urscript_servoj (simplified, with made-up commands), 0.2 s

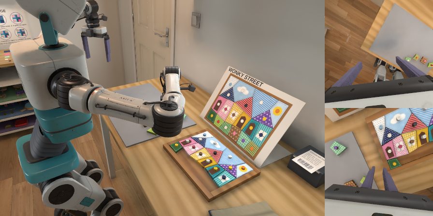R joints 81 60 -83 114 -95 92 92, 416 -272 852, 0 -1 -100, -62 -79 1, 30. L joints 117 66 -84 121 -64 109 -89, 332 280 1045, 0 0 -100, 50 -87 0, 128. Torso joints 305. Base. Camera -94 -908 1451, 50 69 -52, 81 -59 0
right: servoj([1.4132, 1.0431, -1.4440, 1.9838, -1.6546, 1.5990, 1.6013])
right: rq_move(196)
left: servoj([2.0346, 1.1441, -1.4662, 2.1201, -1.1169, 1.9082, -1.5528])
left: rq_move(0)
set_torso([0.305])
set_base([0.000, 0.000, 0.0000])

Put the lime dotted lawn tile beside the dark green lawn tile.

right: servoj([1.4044, 0.9499, -1.4430, 2.0376, -1.6618, 1.6118, 1.7461])
left: servoj([2.0336, 1.1458, -1.4666, 2.1210, -1.1175, 1.9070, -1.5536])
set_base([0.000, 0.000, 0.0001])
